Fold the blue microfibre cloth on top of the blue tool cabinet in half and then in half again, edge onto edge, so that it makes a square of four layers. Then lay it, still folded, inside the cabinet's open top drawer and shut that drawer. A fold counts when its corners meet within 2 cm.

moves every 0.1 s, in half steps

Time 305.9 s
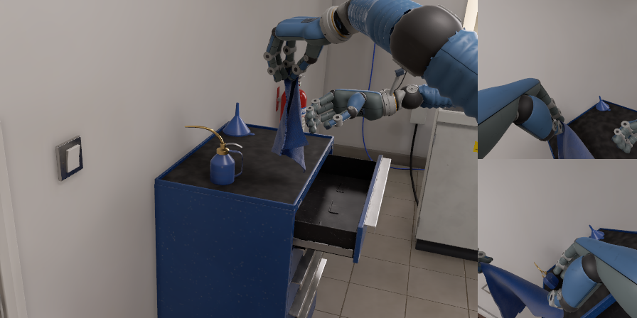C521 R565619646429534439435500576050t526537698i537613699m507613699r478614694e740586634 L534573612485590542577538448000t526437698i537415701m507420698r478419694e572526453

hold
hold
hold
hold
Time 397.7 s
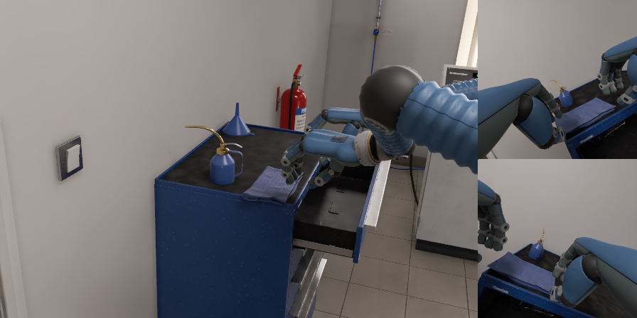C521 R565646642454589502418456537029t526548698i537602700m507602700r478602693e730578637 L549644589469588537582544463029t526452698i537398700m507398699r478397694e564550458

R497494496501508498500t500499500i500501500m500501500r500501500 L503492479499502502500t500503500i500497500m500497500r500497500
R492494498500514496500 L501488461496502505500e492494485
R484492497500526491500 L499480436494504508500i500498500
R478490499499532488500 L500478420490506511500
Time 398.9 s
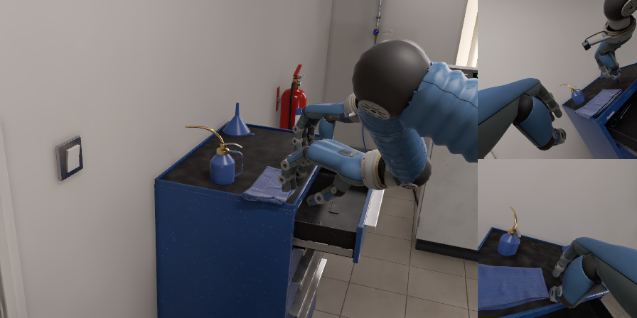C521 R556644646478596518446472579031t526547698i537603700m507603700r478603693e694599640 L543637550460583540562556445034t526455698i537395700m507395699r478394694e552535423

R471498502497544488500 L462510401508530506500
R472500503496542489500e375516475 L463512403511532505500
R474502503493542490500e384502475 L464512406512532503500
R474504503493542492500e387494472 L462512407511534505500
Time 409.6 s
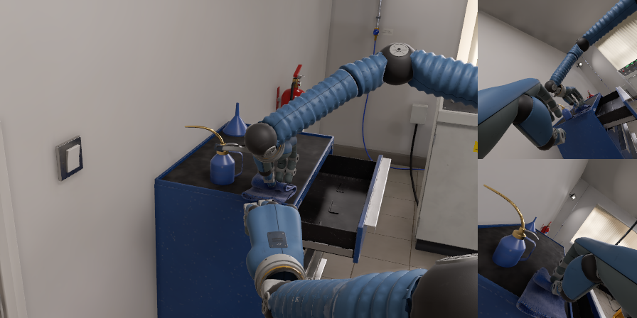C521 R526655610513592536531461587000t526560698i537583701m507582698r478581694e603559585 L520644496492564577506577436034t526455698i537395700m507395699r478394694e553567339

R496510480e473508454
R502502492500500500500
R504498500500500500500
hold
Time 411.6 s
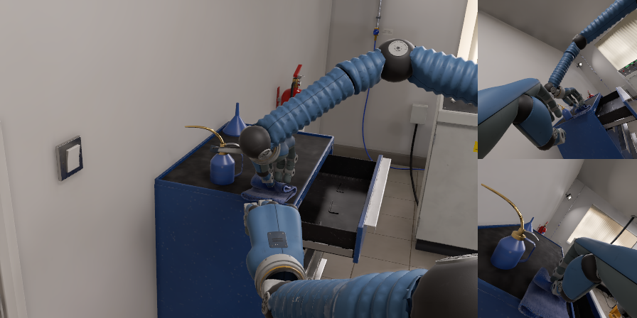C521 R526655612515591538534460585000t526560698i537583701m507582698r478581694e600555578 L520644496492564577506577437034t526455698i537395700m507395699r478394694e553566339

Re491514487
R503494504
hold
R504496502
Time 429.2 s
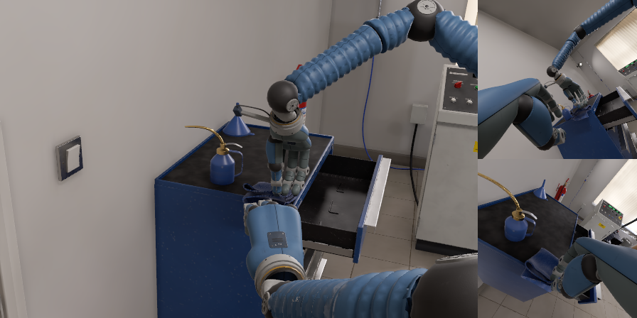C521 R530652590495599487537514592000t527565698i539586701m508575697r478581694e617531591 L520644496492564577506577437034t526455698i537395700m507395699r478394694e553566339

R510474507507500499500
R510474507513500495500
R510478507517500492500
R508482506517500492500
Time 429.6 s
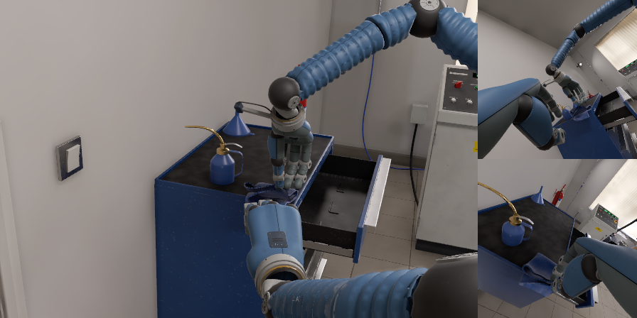C521 R532648591497600493538507592000t527565698i539586701m508575697r478581694e617529589 L520644496492564577506577437034t526455698i537395700m507395699r478394694e553566339

R507486503516500494500
R505490503
hold
hold
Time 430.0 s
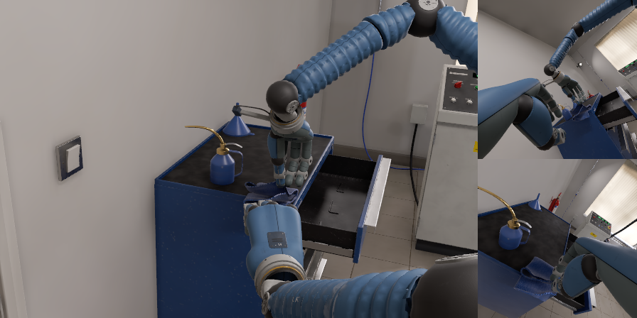C521 R532647592500600500538500593000t527566698i539586701m508575697r478581694e615528585 L520644496492564577506577437034t526455698i537395700m507395699r478394694e553566339

hold
hold
hold
hold
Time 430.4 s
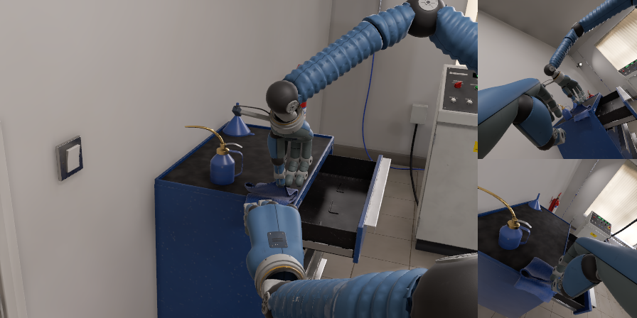C521 R532647592500600500538500593000t527566698i539586701m508575697r478581694e615528585 L520644496492564577506577437034t526455698i537395700m507395699r478394694e553566339

hold
hold
hold
hold
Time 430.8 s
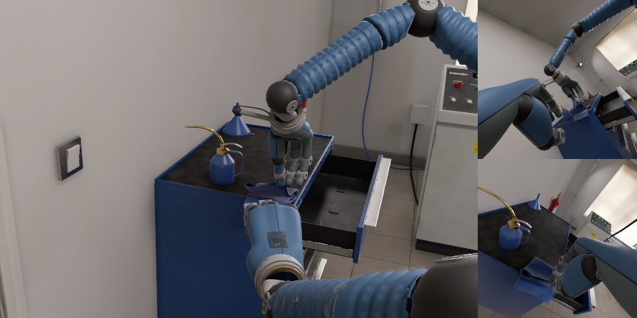C521 R532647592500600500538500593000t527566698i539586701m508575697r478581694e615528585 L520644496492564577506577437034t526455698i537395700m507395699r478394694e553566339

hold
hold
hold
hold
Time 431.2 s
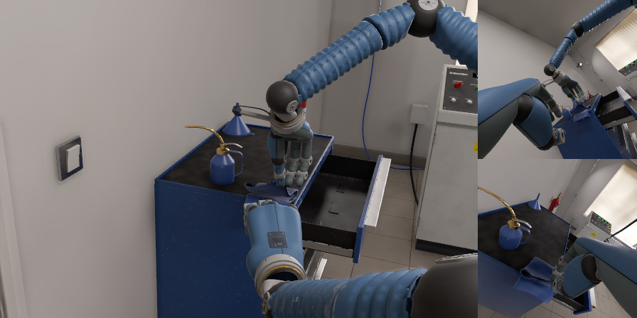C521 R532647592500600500538500593000t527566698i539586701m508575697r478581694e615528585 L520644496492564577506577437034t526455698i537395700m507395699r478394694e553566339

hold
hold
hold
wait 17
R502502496506500496500
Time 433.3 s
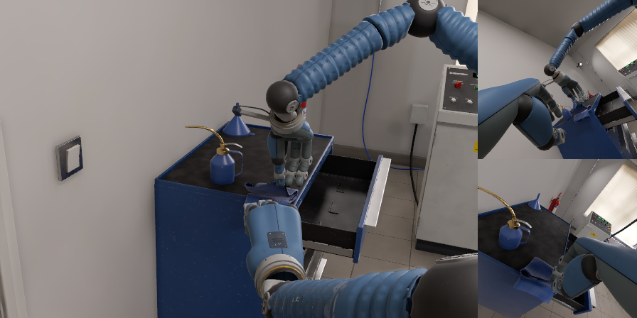C521 R532647592500600500538500593000t527566698i539586701m508575697r478581694e615528585 L520644496492564577506577437034t526455698i537395700m507395699r478394694e553566339

R499506493514500493500
R497514483525500489500
R495520478532500488500
R493524472537500486500m500496498
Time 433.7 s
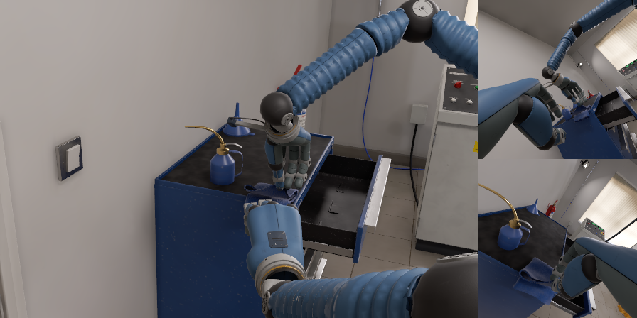C521 R532649591505599512538487592000t527566698i539586701m508575697r478581694e608531576 L520644496492564577506577436034t526455698i537395700m507395699r478394694e553566339

R493526472540500485500
R492528474541500484500
R493528477541500484500
R494530480540500485500
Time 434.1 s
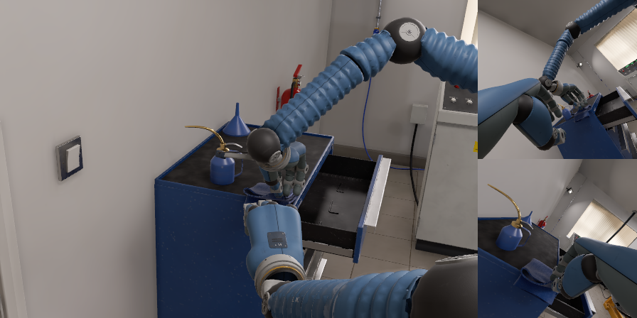C521 R530654587516593534535462585000t527566698i539586701m507575697r478581694e596543558 L520644495492564577506577436034t526455698i537395700m507395699r478394694e553566339

R496528480536498488500
R499522484528498491500
R501514489520498494500
hold
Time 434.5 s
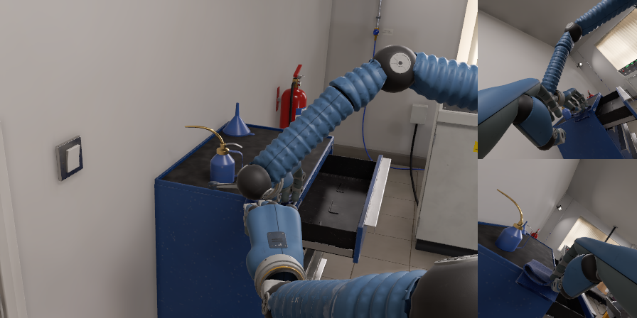C521 R529658585522583551532444577000t527566698i539586701m507575697r478581694e590556546 L520644495492564577506577436034t526455698i537395700m507395699r478394694e553566339

R504502500504498500500
hold
hold
hold
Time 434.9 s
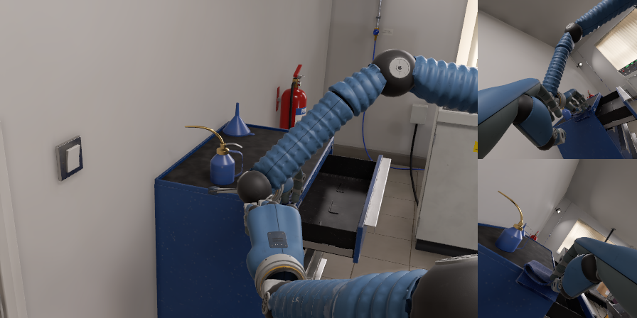C521 R530658585522582553531443576000t527566698i539586701m507575697r478581694e589557544 L520644496492564577506577437034t526455698i537395700m507395699r478394694e553566339

hold
hold
R505496504t503530488i496478491m501497499
R504494506t502516493i497489495m500506501r500506500
R505494509t501495499i498505498m499520504r500510499
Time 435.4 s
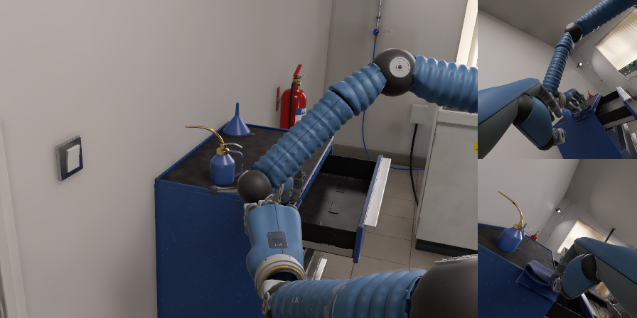C521 R530658585522582553531443576000t526567697i537588701m507578697r478584693e590556545 L520644496492564577506577437034t526455698i537395700m507395699r478394694e553566339

R505492509t501483501i500514500m499524503r500519501
R507492508t501480502i500516500m500519503r500515500
R506492507i500510500m500508500
R506494507t500496500i500502499r500503500
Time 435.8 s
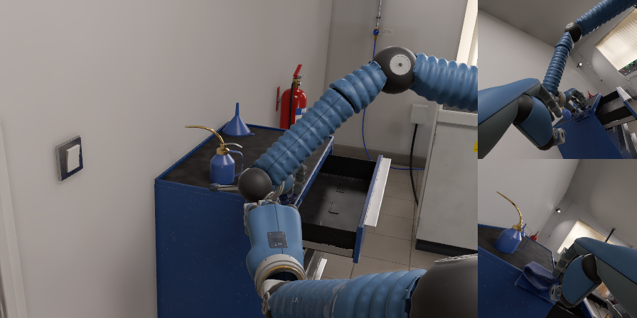C521 R530657587522582553531443576028t526547698i537603700m507600700r478601693e590555546 L520644496492564577506577437034t526455698i537395700m507395699r478394694e553566340

R505494509i500498499m500501499
R507494510
R507494512
R507494512
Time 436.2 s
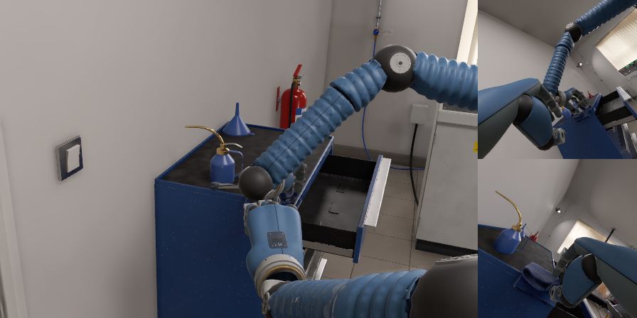C521 R530657588522582553531443576027t527548698i537601699m507601699r478602694e590555547 L520644496492564577506577437034t526455698i537395700m507395699r478394694e553566339

R507494514
R504494515
R506496516
R506496516
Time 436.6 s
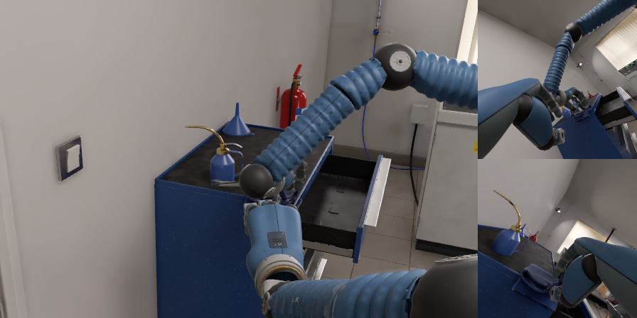C521 R531656591522582553531443576027t527548698i537601699m507601699r478602694e591554548 L520644496492564577506577437034t526455698i537395700m507395699r478394694e553566339

R507494514e497512496
R507492514
R506492511
R505494509
